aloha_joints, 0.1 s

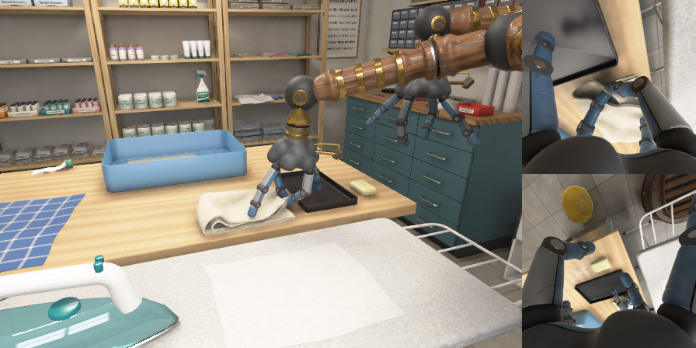R joints 31 99 -90 99 99 -88 -42, 678 -63 181, 0 0 -100, -34 94 0, 75, tips 0 -47 179, 146 0 157, 0 48 179, -145 0 158. L joints -44 95 105 103 -85 -68 -38, 721 291 36, 14 6 -99, -91 -38 -15, 0, tips 0 12 175, 120 0 176, 1 -8 173, -122 0 174. Torso joints 304. Camera -67 622 424, 89 -29 -35, -32 -95 -2
[-0.767, 1.649, 1.826, 1.794, -1.490, -1.183, -0.656, 0.00, 0.000, 0.012, 0.175, 0.120, 0.000, 0.176, 0.001, -0.008, 0.173, -0.122, 0.000, 0.174, 0.538, 1.734, -1.576, 1.733, 1.727, -1.534, -0.726, 0.39, 0.000, -0.047, 0.179, 0.146, 0.000, 0.157, 0.000, 0.048, 0.179, -0.145, 0.000, 0.158, 0.304]

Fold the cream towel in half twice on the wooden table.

[-0.723, 1.694, 1.796, 1.740, -1.611, -1.259, -0.512, 0.00, 0.000, -0.002, 0.166, 0.118, 0.000, 0.176, 0.000, 0.011, 0.160, -0.116, 0.000, 0.177, 0.537, 1.734, -1.576, 1.733, 1.727, -1.535, -0.725, 0.38, 0.000, -0.048, 0.179, 0.146, 0.000, 0.158, 0.000, 0.048, 0.179, -0.146, 0.000, 0.157, 0.304]
